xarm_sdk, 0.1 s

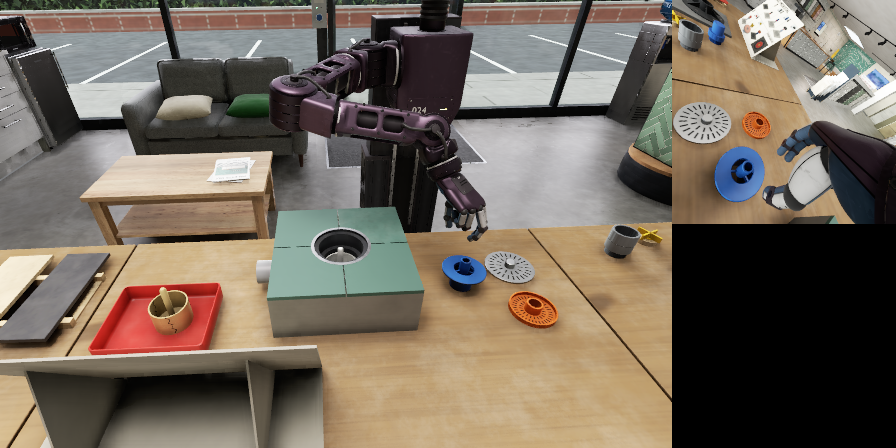R 459 -20 141, -1 0 -100, 79 62 -1, 39, tips 13 13 104, 20 65 105, 5 65 105, -8 34 55, -18 33 50. Base. Camera 1027 -313 567, -82 6 -57, 8 100 -1
arm.set_servo_cartesian([458.6, -20.2, 141.3, -179.7, -0.1, 128.2])
arm.set_gripper_position(416)
arm.move_thumb(12.7, 13.3, 104.3)
arm.move_index(19.9, 65.2, 105.5)
arm.move_middle(5.1, 65.4, 105.1)
arm.move_ring(-8.1, 34.2, 55.2)
arm.move_little(-18.0, 32.8, 50.2)
base.move(0.0, 0.0, 0.0)

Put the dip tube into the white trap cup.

arm.set_servo_cartesian([462.2, -1.5, 123.0, -180.4, 0.1, 130.2])
arm.set_gripper_position(417)
arm.move_thumb(12.8, 13.1, 104.3)
arm.move_index(19.9, 64.7, 105.5)
arm.move_middle(5.1, 65.5, 105.1)
arm.move_little(-17.9, 32.8, 49.5)
base.move(0.0, -0.2, 0.0)
